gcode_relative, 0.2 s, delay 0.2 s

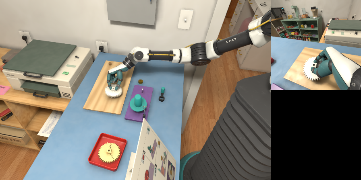R 585 -453 61, 31 58 -76, 88 -47 0, 6, tips 15 30 124, 16 59 125, 6 44 73, -10 40 64, -21 40 58. Base. Camera 700 273 783, -22 -67 -71, -95 30 2

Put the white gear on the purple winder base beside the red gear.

G91 G1 X0.0 Y0.0 Z0.0 A0.0 B0.0 C0.0 S0.0
M100 (thumb) 0.0 2.3 -0.1
M100 (index) 0.9 -1.0 -0.8
M100 (ring) 0.0 -0.1 -1.0
M100 (little) 0.1 1.0 -0.5
